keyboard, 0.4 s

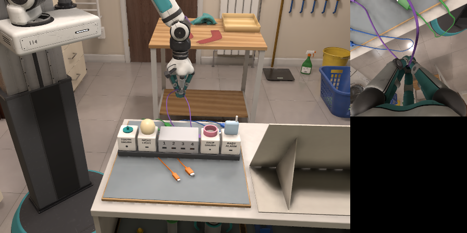R 17 611 1159, 0 100 0, -14 0 99, 2, tips 0 -8 149, 7 -1 150, 5 9 152, -6 8 152, -8 -2 151. Base. Camera 1560, 0 53 85, 100 0 0

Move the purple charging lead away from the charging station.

> a13 f58 w35 z4
